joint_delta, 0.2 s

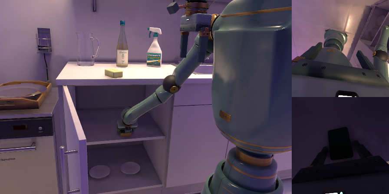R joints 30 23 -3 28 -11 -57 119, 391 -600 552, -1 -67 -74, -100 2 0, 84. L joints 143 3 -101 116 152 -79 123, 283 -42 1073, 0 0 -100, 0 -100 0, 110. Torso joints 286. Camera 592 561 1132, -26 -92 -29, -97 25 5

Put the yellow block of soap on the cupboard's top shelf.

R426491547669547392477500 L499500500500500500499500
